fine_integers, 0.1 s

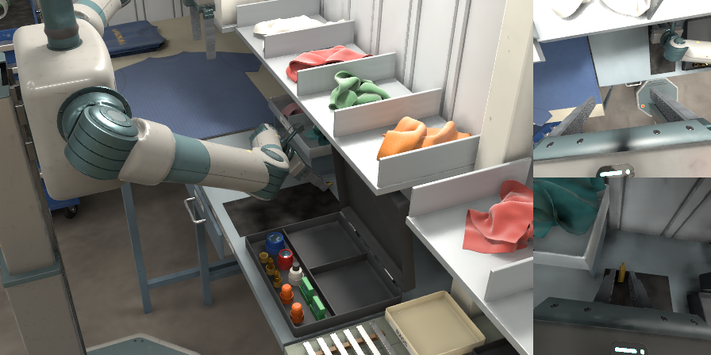R 704 175 22, 67 -1 -74, -2 -100 0, 30. L 439 407 417, 0 0 -100, 0 -100 0, 128. Base. Camera 7 -1286 1191, 28 77 -58, 94 -35 -2
70352,17471,2158,29247,-204,11204,3031,43886,40735,41672,31398,0,-28,12800,0,0,0

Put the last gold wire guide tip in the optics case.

70339,17453,2141,29310,-247,11236,2531,43880,40722,41676,31398,2,-26,12800,8,3,2
